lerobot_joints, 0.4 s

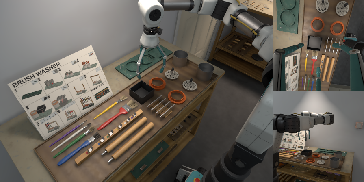R joints 95 31 -87 89 -87 95 83, 536 -59 218, 0 1 -100, -90 43 0, 120, tips 0 -68 201, 57 33 201, -57 33 201. Torso joints 379. Base. Camera 88 560 851, 45 -54 -72, -76 -65 2
{"j1.pos": 95.5, "j2.pos": 31.4, "j3.pos": -86.6, "j4.pos": 88.9, "j5.pos": -86.8, "j6.pos": 95.3, "j7.pos": 83.2, "grip.pos": 69, "thumb_x.pos": 0.0, "thumb_y.pos": -68.3, "thumb_z.pos": 200.6, "index_x.pos": 56.8, "index_y.pos": 32.5, "index_z.pos": 200.8, "middle_x.pos": -56.8, "middle_y.pos": 32.5, "middle_z.pos": 200.8, "t1.pos": 379.3, "forward.pos": 0.0, "left.pos": 0.0, "turn_left.pos": 0.0}

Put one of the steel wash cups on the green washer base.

{"j1.pos": 94.7, "j2.pos": 43.3, "j3.pos": -85.7, "j4.pos": 95.4, "j5.pos": -87.2, "j6.pos": 96.1, "j7.pos": 57.2, "grip.pos": 74, "thumb_x.pos": 0.0, "thumb_y.pos": -71.1, "thumb_z.pos": 199.5, "index_x.pos": 61.7, "index_y.pos": 35.5, "index_z.pos": 199.1, "middle_x.pos": -61.7, "middle_y.pos": 35.5, "middle_z.pos": 199.1, "t1.pos": 379.3, "forward.pos": 0.0, "left.pos": 0.0, "turn_left.pos": 0.0}
